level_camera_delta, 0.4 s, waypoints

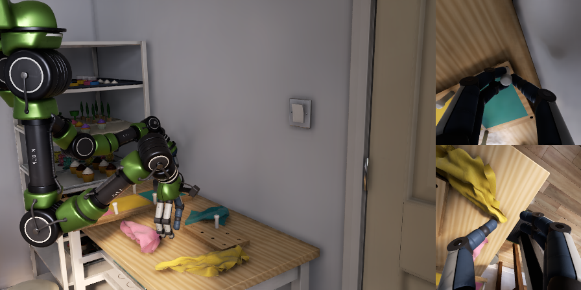R -134 459 1076, 0 100 0, -35 0 -94, 38, tips 0 -28 145, 12 27 146, -12 27 147. L -238 529 1855, -3 100 9, 99 2 12, 1, tips 0 10 145, 12 -12 147, -12 -5 145. Base. Camera 1383, -1 21 98, 100 3 0

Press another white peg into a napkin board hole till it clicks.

R500500500500499500500t500500500i500500500m500499500 L500504499500500500499t500494498i500511495m500501500 B500500500
